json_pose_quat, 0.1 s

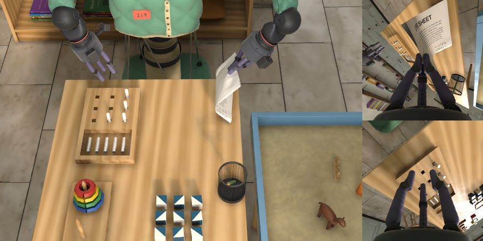R 525 -134 115, 0 34 -94, 0 94 34, 37. L 564 269 160, 0 -59 -81, 0 81 -59, 4. Camera 1702 172 1357, -62 -4 -79, -2 100 -3
{"right": {"position": [0.525, -0.134, 0.115], "rotation": [0.002, 0.000, 0.985, 0.174], "gripper": 0.037}, "left": {"position": [0.564, 0.269, 0.160], "rotation": [0.000, -0.001, 0.951, -0.309], "gripper": 0.004}}

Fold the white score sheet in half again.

{"left": {"position": [0.564, 0.271, 0.156], "rotation": [0.003, -0.001, 0.940, -0.341], "gripper": 0.000}}
